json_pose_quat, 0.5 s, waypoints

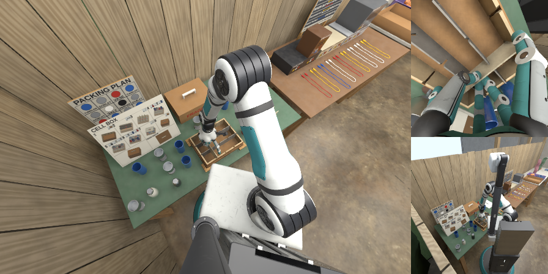R 366 279 87, -13 -4 -99, -67 74 6, 0, tips 0 -8 147, 89 -29 145, 5 5 149, -5 6 147, -90 -29 145. Base. Camera 1 204 965, 41 10 -90, 24 -97 0
{"arm": {"position": [0.366, 0.279, 0.087], "rotation": [0.069, 0.361, -0.930, -0.005], "gripper": 0.000, "thumb": [0.000, -0.008, 0.147], "index": [0.089, -0.029, 0.145], "middle": [0.005, 0.005, 0.149], "ring": [-0.005, 0.006, 0.147], "little": [-0.090, -0.029, 0.145]}, "base": [0.000, 0.000, 0.000]}

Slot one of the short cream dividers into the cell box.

{"arm": {"rotation": [0.068, 0.361, -0.930, -0.004], "gripper": 0.001, "thumb": [0.000, -0.009, 0.147], "middle": [0.007, 0.006, 0.147], "ring": [-0.006, 0.007, 0.147], "little": [-0.089, -0.029, 0.145]}}
